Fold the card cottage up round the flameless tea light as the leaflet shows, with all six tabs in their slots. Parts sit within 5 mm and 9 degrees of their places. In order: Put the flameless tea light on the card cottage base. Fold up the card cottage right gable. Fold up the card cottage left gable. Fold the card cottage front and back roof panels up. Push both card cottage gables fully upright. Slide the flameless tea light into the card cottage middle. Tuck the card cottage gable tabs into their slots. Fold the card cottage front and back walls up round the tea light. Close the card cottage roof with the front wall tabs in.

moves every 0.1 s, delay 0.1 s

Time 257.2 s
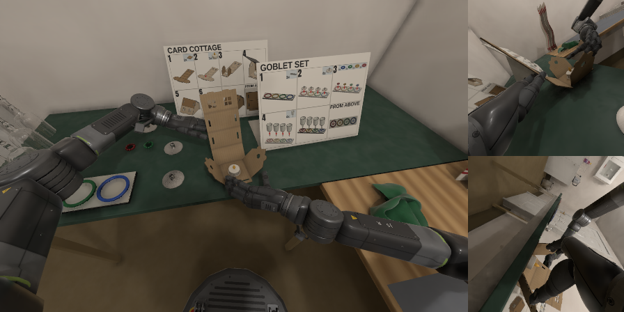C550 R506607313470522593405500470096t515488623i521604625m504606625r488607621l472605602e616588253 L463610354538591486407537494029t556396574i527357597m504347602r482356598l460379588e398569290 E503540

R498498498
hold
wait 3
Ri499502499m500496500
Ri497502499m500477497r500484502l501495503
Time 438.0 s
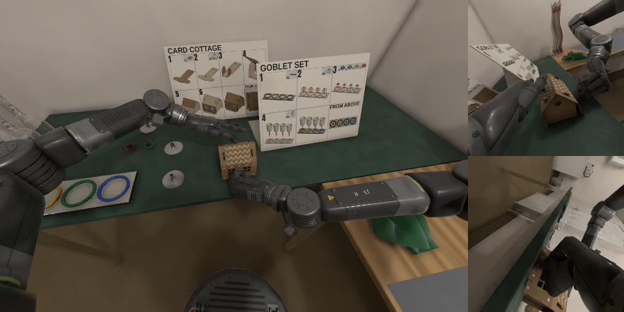C550 R502611320481538590403505477000t522544580i517547624m506543574r490540566l477539560e606562278 L483599340538588471408532476014t554399579i524390622m504349605r482356598l460378587e395562290 E503540

Li498506502
Li497505502
Li498505502
Li501506502
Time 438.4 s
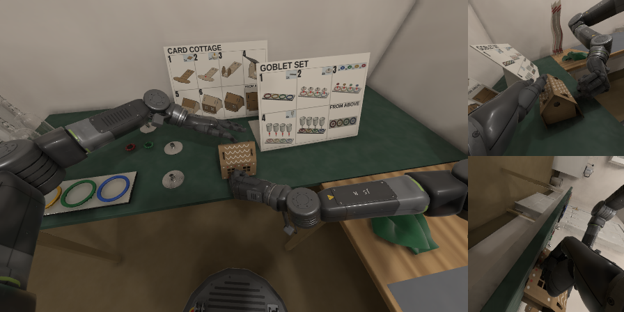C550 R502611320481538590403505477000t522544580i517547624m506543574r490540566l477539560e606562278 L483599340538588471408531476014t554399579i519391623m504349605r482356598l460378587e395562290 E503540

Li504507503
Li507507503
L501501497i507506502
R500499503 L500503496i507508503
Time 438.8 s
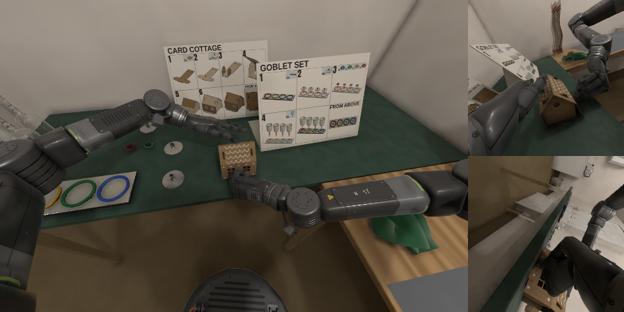C550 R502611320481538590403505477000t522544580i517547624m506543574r490540566l478539560e606562278 L483599340538588471408531476014t554399579i520391623m504349605r482356598l460378587e395562290 E503540

Ri499507502 L500504495i506509503e500498501
R500498504 L500505494i505510503
R500498505 L500506494i503512504
R500498506 L500507494i502511504
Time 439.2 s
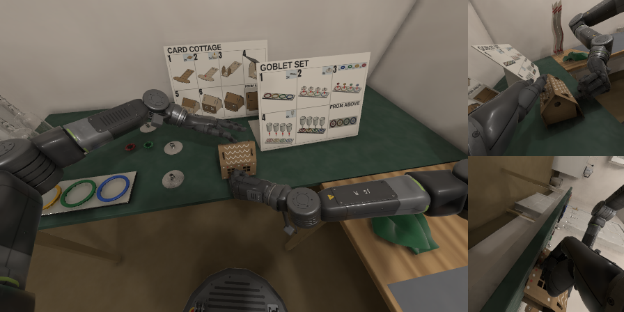C550 R502611319481539590403505477000t522544580i517548624m506543574r490540566l477539560e606562278 L483599340539588472409532475013t554399579i523393624m504349605r482356598l460378587e394561290 E503540

R500498507501501500500 L500508493i501509503
R501497507 Li502508503
R501497507 Li504508503
Li506510503
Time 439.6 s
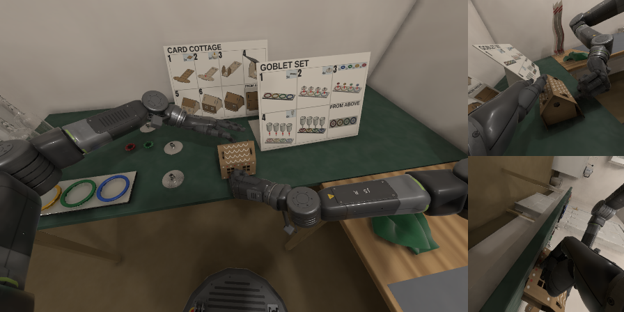C550 R502611320481539590403505477000t522544580i517548625m506543574r490540566l478539560e606562278 L482600340539588472409533475013t554399579i519392623m504349605r482356598l460378587e394561289 E503540

Li506512504
hold
Ri498505501 Li507509503
Li507508503
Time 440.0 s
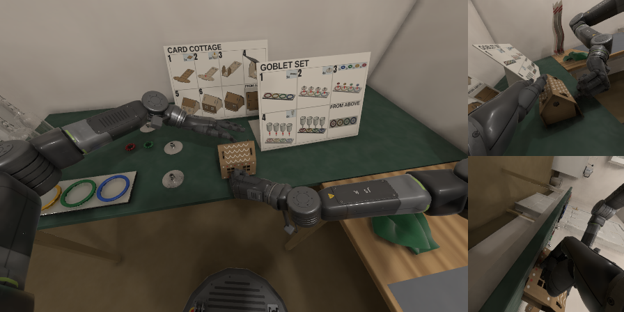C550 R502611320481539590403505477000t522544580i517548625m506543574r490540566l478539560e606561278 L482600340539588472409533475014t554399579i519390623m504349605r482356598l460378587e394561289 E503540

R500497505 L502502496i507506503
R500498503501502500500i498507501 L502500499i507506503
R500498499 L502497502i506507503
R500498496501503500500 L502495504i504508503
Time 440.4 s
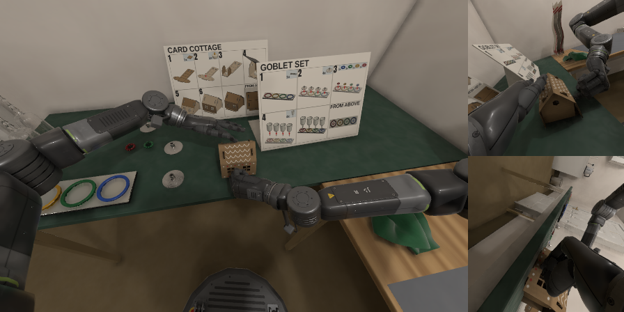C550 R502611320481538590403505478000t522544580i517548624m506543574r490540566l477539560e606562278 L482599340539588471409532475015t554399579i523388622m504349605r482356598l460378587e394561290 E503540

R499497494500503500500 L501493505
R498497493500503500500 L501493506i502506502
R499498494 L500496508499501501500i502504501
R499499494500501500500i499506501 L500501511498501501500
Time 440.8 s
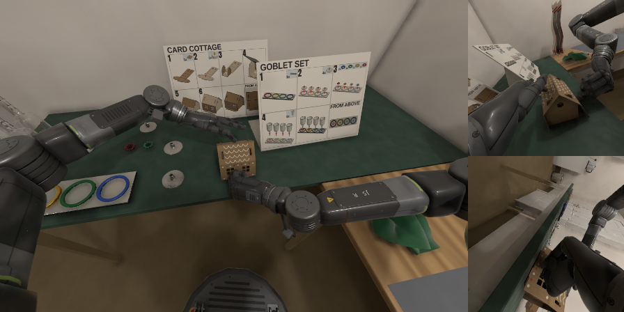C550 R501610318485538591402505481000t522544580i517550625m506543574r490540566l477539560e605562279 L482598342537588470408531477012t554399579i527395625m504349605r482356598l460378587e396560291 E503540

Ri499503501 L498505514496502502500
Ri500499500 L498508516494502502500
Ri500497499 L498510513493502503500
L499512508493502502500
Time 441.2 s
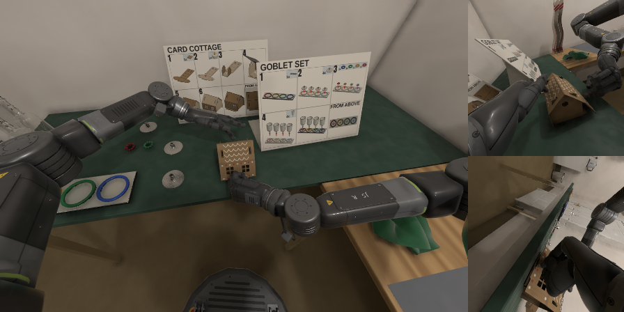C550 R501610317485538591402505482000t522544580i517551626m506543574r490540566l478539560e605563279 L482599347535587465407528477011t554399579i528398625m504349605r482356598l460378587e403561295 E503540

R500498499 L499514504493502502500
L500516503493501502500
L500518502493501503500
L500519501494501503500
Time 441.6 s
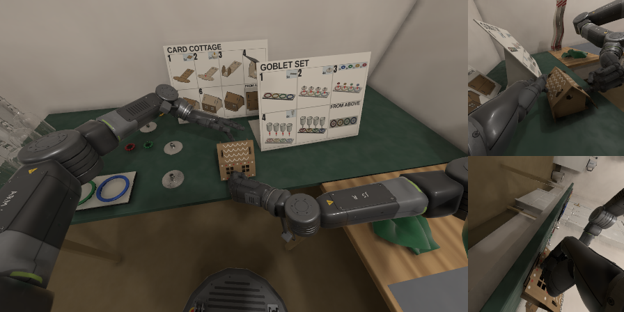C551 R501610317485538591402505482000t522544580i517548625m506543574r490540566l477539560e605563279 L481605349532584456406523477011t554399579i529397625m504349605r482356598l460378587e411563298 E503540

L500518499495501502500
L500517497497501502500
L501514496498501502500
L501511496
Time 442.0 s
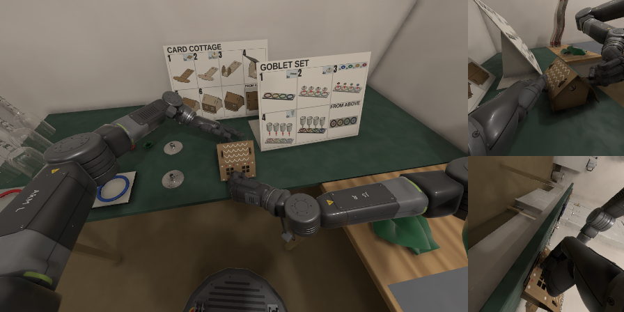C551 R501610317485538591402505482000t522544580i517548625m506543574r490540566l478539560e605563279 L481612349529581449405519476011t554399579i528397625m504349605r482356598l460378587e418567300 E503540

L501506497499500501500
Ri500499500 L500502498
hold
hold
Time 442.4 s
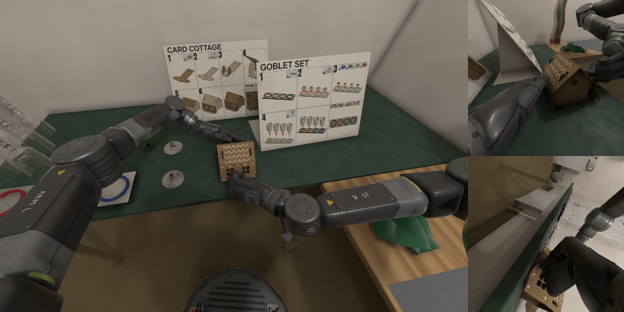C551 R501610317485538591402505482000t522544580i517548624m506543574r490540566l478539560e605563279 L481615349527581448404517476011t554399579i528397625m504349605r482356598l460378587e419568300 E503540

R498498500502502500500 L500499499498499497500
R496497501504503501500 L501499500495499495500
R495498502i500501500 L501498501493499495500
R497501503 L501497500492501496500
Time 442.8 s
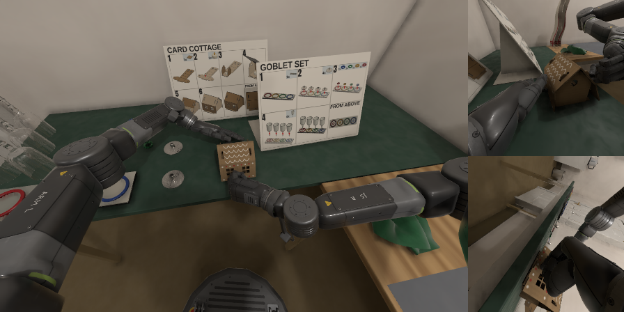C550 R500609317487535593401505485000t522544580i517547624m506543574r490540566l478539560e603565280 L481615349531577445405520474011t554399579i528397625m504349605r482356598l460378587e422570300 E503540

R499502504 L500497498494501498500
R500502504e498498502 L500498496
R500502505 L500498496
R499501505i499503501 L500499496
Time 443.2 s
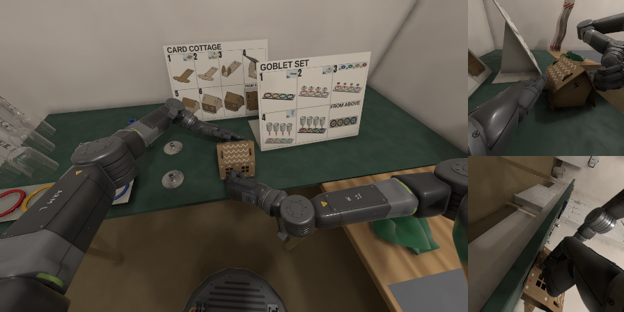C551 R500610319487535593401504485000t522544580i518546624m506543574r490540566l478539560e603565280 L482614349533573440406521473011t554399579i528397625m504349605r482356598l460378587e425571301 E503540

R499501505 L500499496
R500500505 L500500495e499504498
R500500505i499504501 L500499495e499505498
R500499505 L501500494e499504498
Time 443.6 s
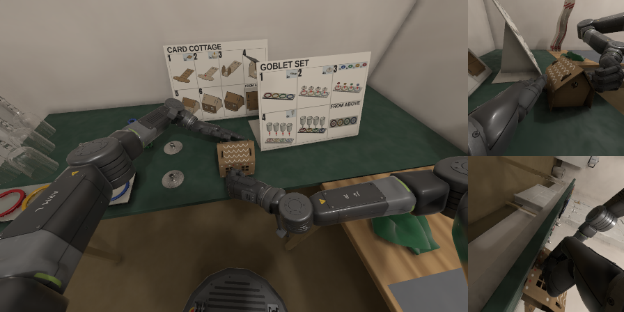C551 R500610320487535593401504485000t522544580i518546624m506543574r490540566l478539560e602564280 L481614348533573440406520473012t554399579i526395624m504349605r482356598l460378587e424571300 E503540

R500499505 L501500494e498502499
R500499505 L501500494
hold
Ri499505502 Li504505502
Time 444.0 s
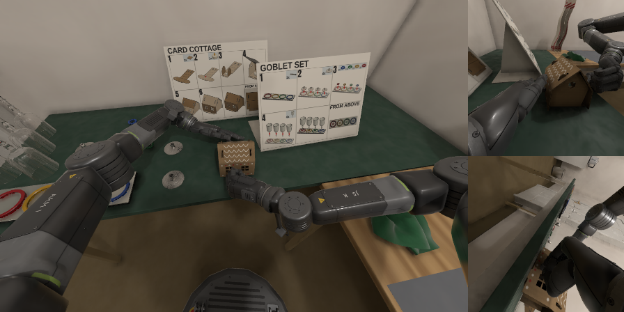C550 R499611321487535593401504484000t522544580i518545623m506543574r490540566l478539560e602565281 L482615348534573440406520472013t554399579i524392623m504349605r482356598l460378587e423572300 E503540

hold
Ri499506502
Ri499507502
R501499503i499507502
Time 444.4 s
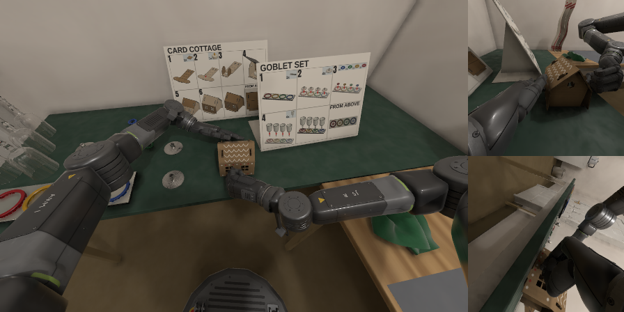C550 R499611321487535593401504484000t522544580i518546624m506543574r490540566l478539560e602564281 L481615348534573440406520472014t554399579i524392623m504349605r482356598l460378587e422572300 E503540

R502499502i499507502 L501500497502502500500
R503499500i499507502 L501501498503502501500
R502499498i499507502 L500501498504502501500
R502499496 L500500499504502501500i504506502
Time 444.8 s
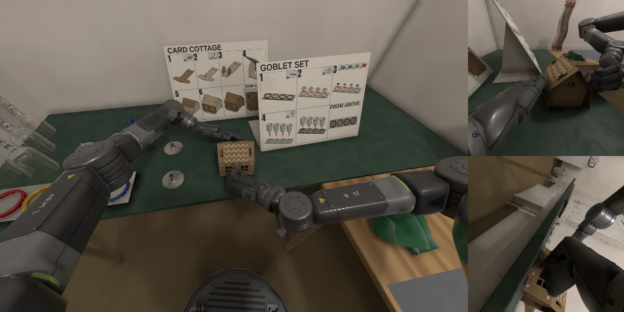C550 R500611321487535593401504485000t522544580i517549625m506543574r490540566l478539560e603565280 L481615348533574442406520472013t554399579i525393624m504349605r482356598l460378587e422572300 E503540

R501498494 L500499500504501501500
R501497493i499503501 L500499501505500501500
R501496493i499502500 L499498502505500501500
R501495493i500501500 L498498503505500501500
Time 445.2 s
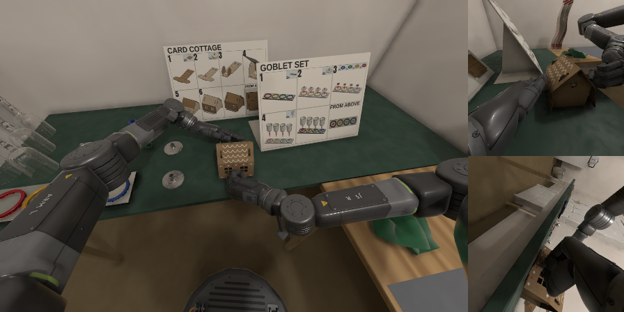C550 R500610319487535593401504485000t522544580i517552626m506543574r490540566l477539560e603565280 L481615349532577445406521473011t554399579i528398625m504349605r482356598l460378587e421572299 E503540

R501494493i500499500 L499497503504500501500
R501495494i500498500 L500498501i500501500
Ri500496499
R500498498i501496499
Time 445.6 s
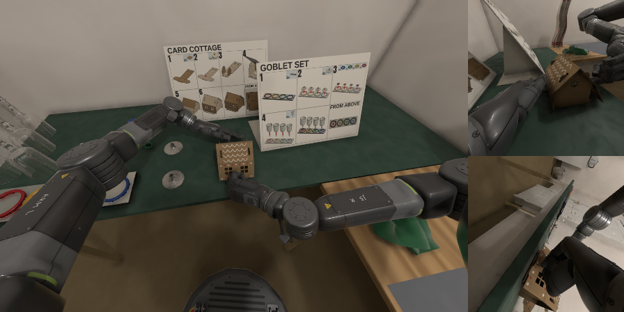C550 R501609316487535593401505485000t522544580i517551626m506543574r490540566l478539560e604564279 L481615351531580449406521474010t554399579i529400626m504349605r482356598l460378587e420571299 E503540

hold
hold
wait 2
R499497499499500500500 L499490502502501500500
R498495500498500500500 L498481505504502500500
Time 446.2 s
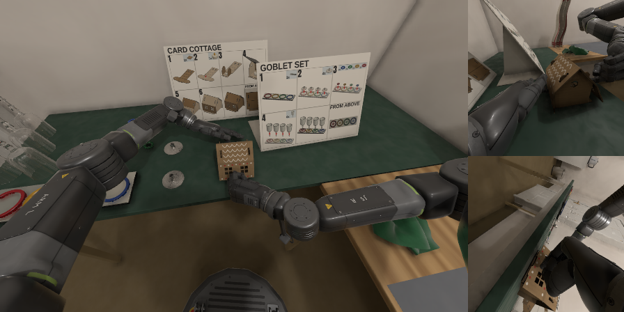C550 R501608316488536593401504485000t522544580i517548625m506543574r490540566l478539560e604564279 L481614351531580449406521475010t554399579i528400626m504348605r482356598l460378587e420571300 E503540

R498492500497501501500 L499471504507502500500
R498491500495501501500 L500469501509502500500
R498489501495501501500 L501467497512501500500e475484495
R498488501495501501500 L501470493513500500500e471484492
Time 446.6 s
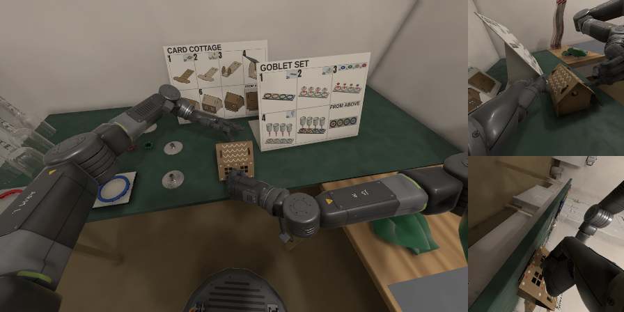C550 R500605317488540591401503486000t522544580i517548625m506543574r490540566l477539560e603560280 L481603353530586459405524480010t554399579i528400626m504348605r482356598l460378587e415565299 E503540

R498489501495502501500 L501473489514499500500
R498488501495502501500 L500474486515499500500
R498489502495501500500 L501476482515498500500
R499490502495501500500 L501479478514498500500
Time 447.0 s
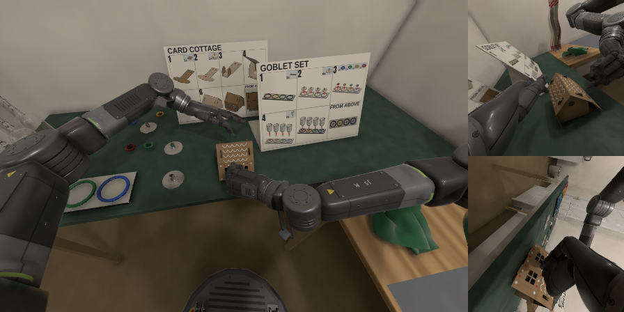C550 R499602317489546588401501488000t522544580i517548625m506543574r490540566l477539560e602555282 L481594349530593477405527483010t554399579i528400626m504348605r482356598l460378587e402560294 E503540

R499492501 L502484476513498500500
R499494500498500501500 L503490475513499500500
L503495475513499499500e476496483
L502498476512499499500
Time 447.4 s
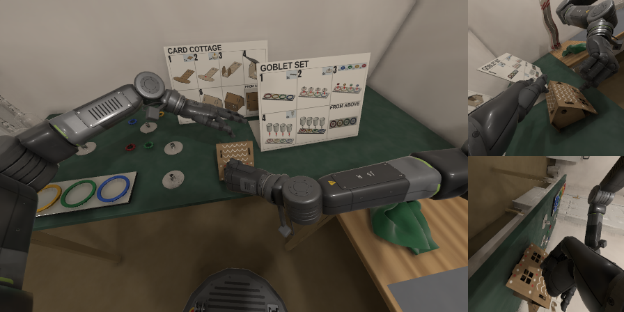C550 R499600318489550586401500488000t522544580i517548625m506543574r490540566l478539560e602552282 L482590340530595494405529486010t554399579i528400626m504348604r482356598l460378587e391558287 E503540

L501499480509500500500
L501500484506500500500
L501500491503500500500
hold
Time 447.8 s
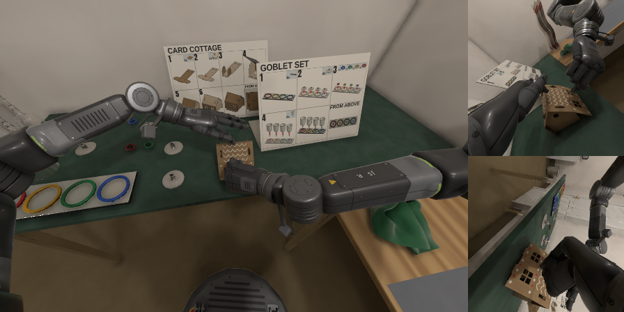C550 R499600318489549586401499488000t522544580i517548625m506543574r490540566l477539560e602552282 L482590335531595504406531489010t554399579i528400626m504348604r482356598l460378587e386557284 E503540

L501499499m500498497
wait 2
Lm500501501
Lm500508508
Lm500511510
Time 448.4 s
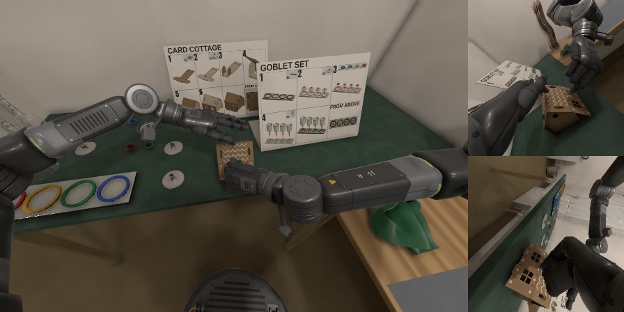C550 R499600318489550586401500488000t522544580i517548625m506543574r490540566l478539560e602552282 L482590335531595504406531489009t554399579i528400626m504351607r482356598l460378587e386558283 E503540

Lm500509508
hold
hold
Lm500499499
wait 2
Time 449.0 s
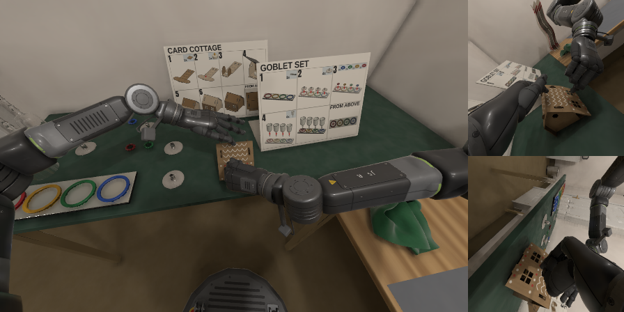C550 R499600318489550586401500488000t522544580i517548625m506543574r490540566l478539560e602552282 L482590335531595504406531489002t554399579i528400626m504364619r482356598l460378587e386558283 E503540

Rt499500503i499504501m500500501
Rt497495521i498526504m499504512r500500506l500500501
Rt495474539i499554499m498527535r498509528l501499514
Rt496444535i502573485m498565538r497547548l497521541
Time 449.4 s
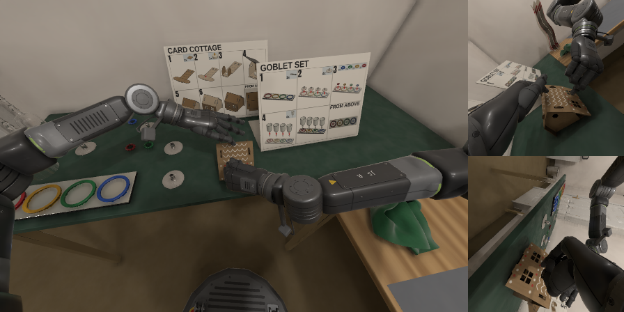C550 R499600318489550586401500488006t519539602i516571629m505548590r491540575l478538563e602552282 L483590335531595504406531489001t554399579i528400626m504365620r482356598l460378587e386558283 E503540

Rt496428508i502558479m499578520r496581534l491561540
Ri503533481m500557501r495579509l491586507
Rt497471486i504511490r502542493l494565484
Rt500490491i503504495m500510495r502515493l499529480
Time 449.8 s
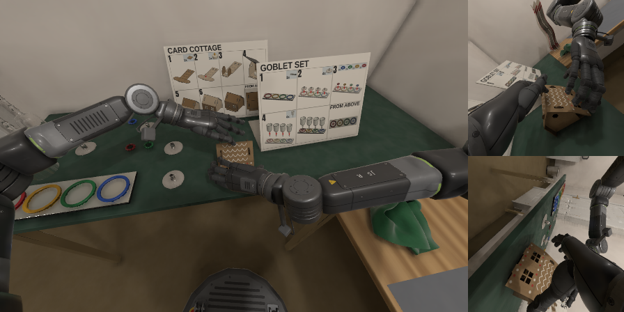C550 R499600318489550586401500488096t515470613i518627610m504623612r485621610l469610598e602552282 L482590335531595504406531489001t554399579i528400626m504365620r482356598l460378587e386558283 E503540

Ri502502498r503507496l501507491
hold
R500500500t500504504i500496504m500496504r500497504l502495505
R500501502r500495504l502495506 L500500500
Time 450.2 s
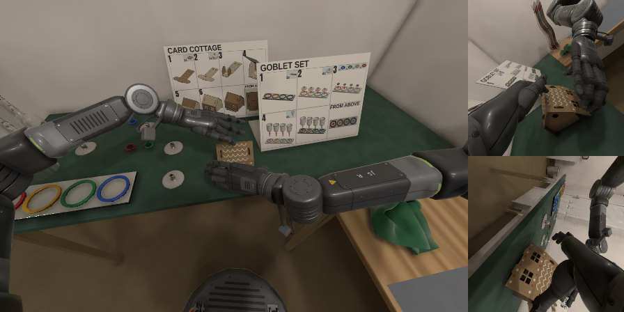C550 R499600318489549586401500488096t515464607i521630607m504630608r488630605l470623586e602552282 L482590335531595504406531489001t554399579i528400626m504365620r482356598l460378587e386558283 E503540

R499502505t500504504i500495504m500495504r500494505 L500502500
R500502507t500504503i500494505m500495504r500495503e497498502 L501502500
R500503508 L501502500
R500504509t500503502 L500501500
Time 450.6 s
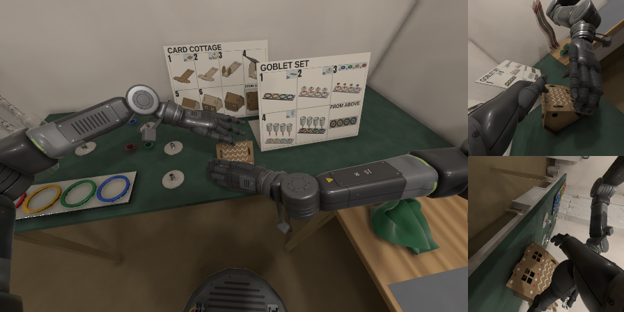C550 R499601321489550586401500488096t515470613i521622614m504622615r488622611l472618591e602552283 L483591335531595504406531489001t554399579i528400626m504365620r482356598l460378587e386558283 E503540

R499504509t500501500i500498501 L500501500
R499503509t500504503i500496502m500498501
R499502508t500501501i501500500m500501500
R499501506t500502501i500498500m500499500
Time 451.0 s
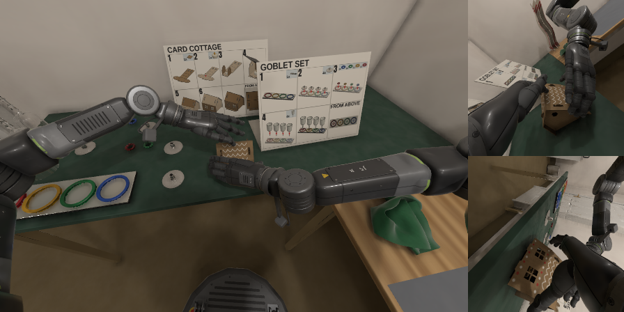C551 R498602324489549586401500488096t515473615i521619616m504621616r488622612l472618591e601553283 L482591335531595504406531489002t554399579i528400626m504365620r482356598l460378587e386558283 E503540

R499500503t500505502i500497501m500497501
Rt500499499i500502499m499500500
Ri500503499m500501500
R501499499
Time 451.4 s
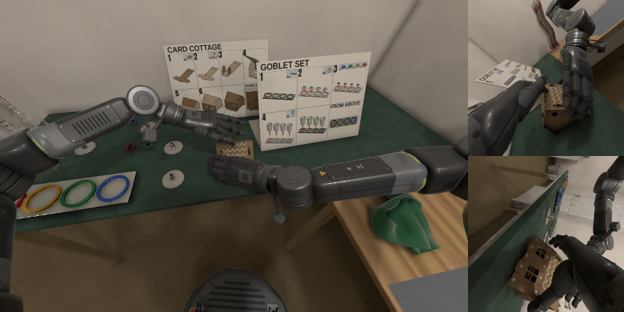C551 R498603325489550586401500488096t515475615i521619616m504620616r488622612l472618591e601553283 L482591335531595504406531489002t554399579i528400626m504365620r482356598l460378587e386558283 E503540

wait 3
Lm500495496
Lm500498499
hold
Lm500501500
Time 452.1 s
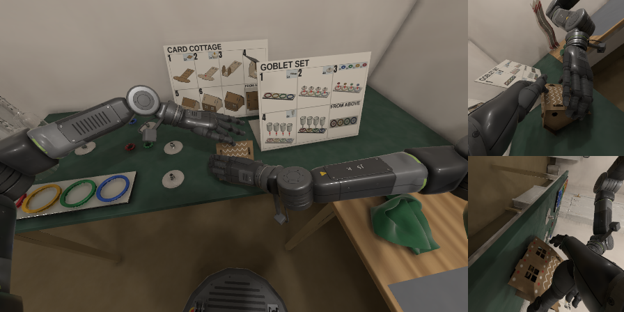C551 R498603325489550586401500488096t515473614i521620615m504621616r488622612l472618591e601553283 L482591335531595504406531489002t554399579i528400626m504363619r482356598l460378587e386558283 E503540

Lm500503502
Lm500505503
Lm500506504
Lm500504502
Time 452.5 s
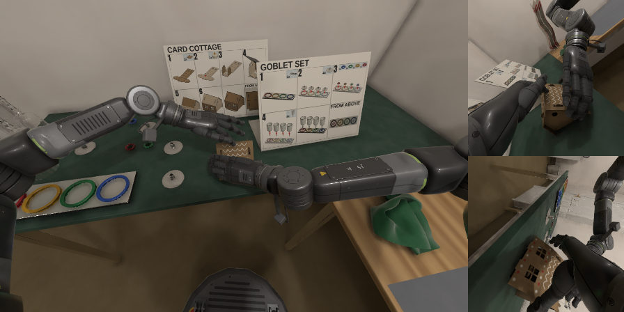C551 R498603325489550586401500488096t515473614i521620615m504621616r488622612l472618591e601553283 L482591335531595504406531489001t554399579i528400626m504367621r482356598l460378587e386558283 E503540

Lm500503501
Lm500502501
Lm500504502
Lm500504502
Lm500503501
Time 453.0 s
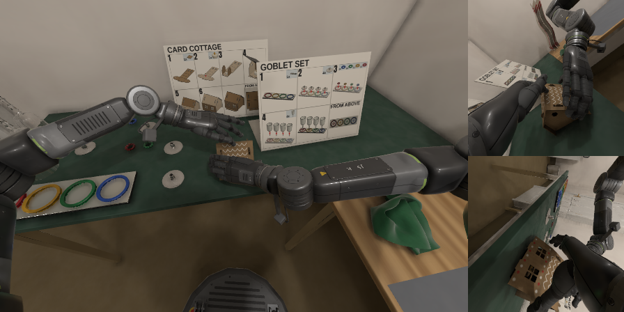C551 R498603325489550586401500488096t515473614i521620615m504621616r488622612l472618591e601553283 L482591335531595504406531489000t554399579i528400626m504373624r482356598l460378587e386558283 E503540

Rt500504503i500495504m500495504r500496504l500495505 L500499500t501499499
Rt500511507i500489507m500489507r500490507l500490508 L500499502m500501500
Rt500512507i500487508m500488508r500489508l500489509 L500499502m500501500
R501499500i500493504m500494503r500492505l500495503 L500499502t499500500m500502500
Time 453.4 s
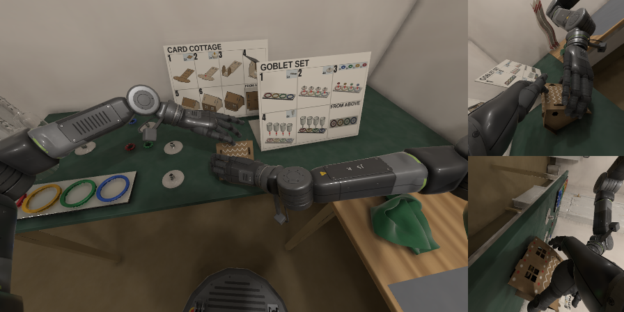C550 R498603325489549586401500488096t515479619i521613620m504614621r488615617l472611598e601553283 L482591336531595504406531489000t555398579i528400626m504376625r482356598l460378587e386558283 E503540

Rt500502501i500499500m500495502r500495503l500496503 Lt499500501m500502500
Rt500499498i500496501m500499499r500494502l500496503 Lm500503501
Rt500505500i500492502m500497500 Lt500501501m500504501
Rt500513503i500490503m500497500r500497501l500499501 Lt499501501
